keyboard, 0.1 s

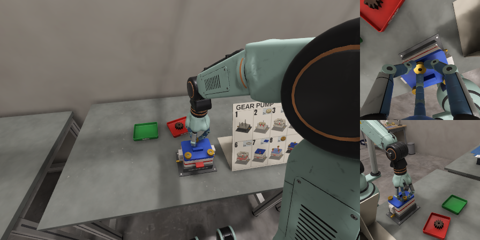R 67 493 386, 0 100 0, 66 0 -75, 20, tips 0 -17 146, 16 9 146, -17 9 146. Base. Camera 619, 0 70 71, 100 0 0

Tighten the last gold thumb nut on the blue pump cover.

> q1 x13 thumb 0 -7 3 index 9 4 4 middle -9 5 5
